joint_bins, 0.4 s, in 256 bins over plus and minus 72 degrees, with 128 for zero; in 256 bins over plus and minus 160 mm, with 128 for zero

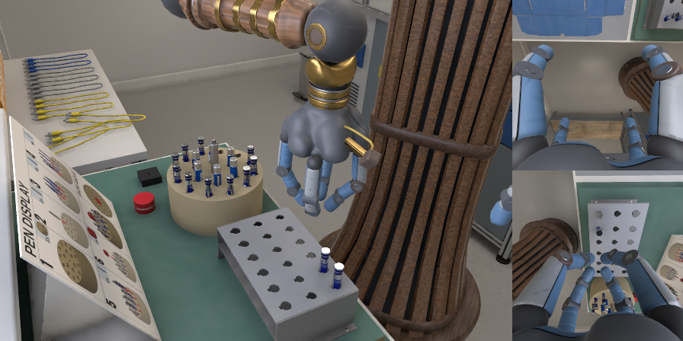R joints 33 84 -88 104 85 -94 151, 650 -68 1021, -2 -1 -100, 19 -98 0, 23, tips 0 -21 179, 21 0 179, 0 21 179, -21 0 179. L joints 53 101 -87 98 102 -91 148, 701 295 1148, 0 0 -100, 20 -98 0, 195, tips 0 110 179, 110 0 179, 0 -110 179, -110 0 179. Torso joints 349. Camera 1229 142 1482, -72 -41 -56, -50 87 1

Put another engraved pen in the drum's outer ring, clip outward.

119 123 124 116 122 133 125 29 128 128 128 128 128 128 128 128 128 128 128 128 128 128 128 128 128 128 128 255 128 128 128 128 128 128 128 128 128 128 128 128 127
